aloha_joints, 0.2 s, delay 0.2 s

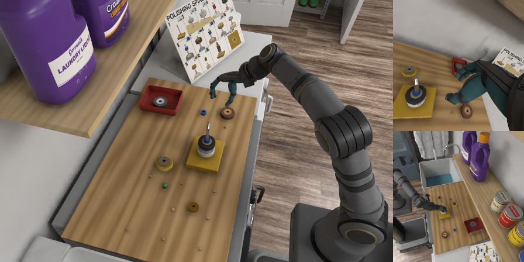R joints 10 26 -51 88 62 59 -46, 463 -307 218, 16 28 -95, 88 -47 1, 43, tips 13 12 104, 20 67 105, 5 67 105. Torso joints 540. Base. Camera 391 407 902, 13 -63 -76, -97 -23 3
[0.176, 0.456, -0.897, 1.539, 1.083, 1.030, -0.806, 0.53, 0.013, 0.012, 0.104, 0.020, 0.067, 0.105, 0.005, 0.067, 0.105, 0.540, 0.000, 0.000, 0.000]

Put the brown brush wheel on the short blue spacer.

[0.639, 0.812, -0.765, 1.195, 1.366, 1.198, -0.813, 0.53, 0.014, 0.012, 0.104, 0.020, 0.066, 0.105, 0.005, 0.066, 0.104, 0.540, 0.000, 0.000, 0.000]
